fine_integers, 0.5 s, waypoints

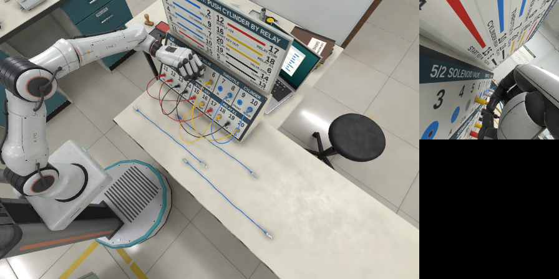R 766 -154 185, -1 -58 -82, 36 -76 54, 0, tips 25 52 154, 26 80 157, 9 64 89, -14 61 79, -32 60 72. Base. Camera 399 -587 892, 24 26 -93, 65 -76 -5
76615,-15429,18530,24898,4609,-1663,0,2548,5240,15429,2606,7971,15717,922,6370,8855,-1436,6126,7903,-3160,5960,7160,0,0,0

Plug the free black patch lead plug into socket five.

77783,-15499,18093,24900,4605,-1671,0,2653,5898,15121,2718,7341,15397,920,6373,8846,-1472,6125,7908,-3104,5960,7146,11,24,0
